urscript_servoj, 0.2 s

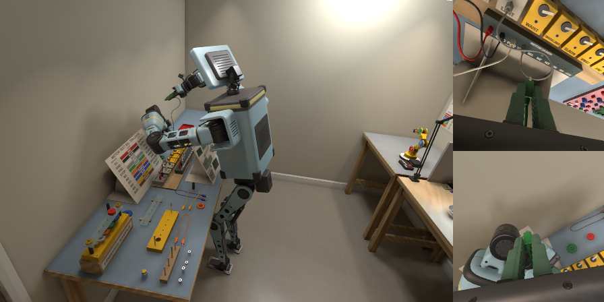R joints 133 23 -90 116 64 -76 -74, 490 11 474, 75 26 -61, 7 -94 -33, 11. L joints 84 19 -64 80 99 -101 -85, 451 41 227, -44 -32 -84, 57 -82 2, 11. Torso joints 476. Base. Camera -429 1290 995, 32 -81 -49, -91 -40 8
servoj([2.3240, 0.3941, -1.5757, 2.0253, 1.1181, -1.3252, -1.2987]) # right
rq_move(229) # right
servoj([1.4721, 0.3310, -1.1157, 1.4010, 1.7250, -1.7648, -1.4807]) # left
rq_move(229) # left
set_torso([0.476])
set_base([0.000, 0.000, 0.0000])

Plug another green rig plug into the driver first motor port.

servoj([2.3136, 0.4824, -1.6093, 2.0803, 1.2157, -1.3945, -1.2493]) # right
rq_move(255) # right
servoj([1.4990, 0.1966, -1.1670, 1.2587, 1.6991, -1.8153, -1.6415]) # left
rq_move(255) # left
set_torso([0.477])
set_base([0.000, 0.000, 0.0001])
